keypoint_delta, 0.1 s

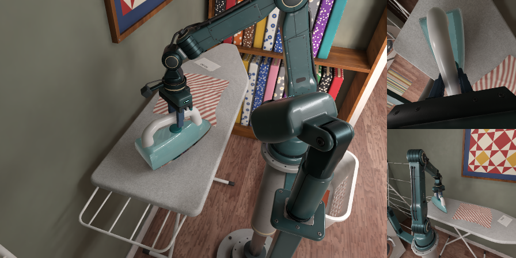R -52 573 680, 1 100 1, -60 0 80, 29. Camera 1599, 0 67 74, 100 0 0

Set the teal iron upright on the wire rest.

R481497465478500520518500476
